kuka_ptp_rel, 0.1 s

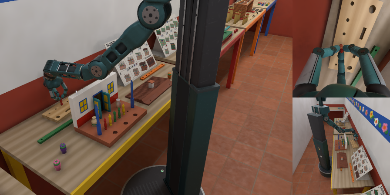R joints 38 38 50 -35 -54 -146, 471 -411 77, -15 -19 -97, -45 89 -10, 8, tips 0 -12 151, 12 7 152, -10 6 152. Torso joints 710. Base. Camera 424 821 774, -30 -79 -53, -94 35 0

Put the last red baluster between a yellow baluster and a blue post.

PTP_REL {A1 -0.05, A2 -0.34, A3 1.51, A4 0.44, A5 -0.99, A6 -0.76}
GRIP(0.0)
